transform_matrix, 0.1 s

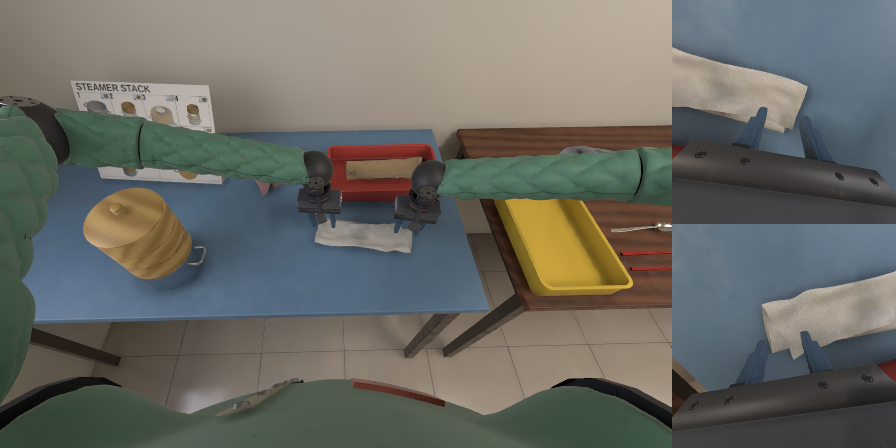R 603 -200 46, 1 7 -100, 10 99 7, 46. L 625 36 50, -1 -7 -100, 11 99 -7, 46. Base. Head 0 55. Camera 136 -2 752, 57 0 -82, 0 -100 0
right matrix: -0.994 0.104 0.012 0.603 0.105 0.992 0.069 -0.200 -0.005 0.070 -0.998 0.046; gripper: 0.046
left matrix: -0.994 0.106 -0.012 0.625 0.106 0.992 -0.065 0.036 0.005 -0.066 -0.998 0.050; gripper: 0.046
base: 0.000 0.000 0.000
head: 0.002 0.959

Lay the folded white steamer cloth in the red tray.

right matrix: -0.993 0.122 0.010 0.600 0.122 0.990 0.069 -0.200 -0.001 0.070 -0.998 0.035
left matrix: -0.992 0.124 -0.006 0.624 0.124 0.990 -0.064 0.036 -0.002 -0.065 -0.998 0.038
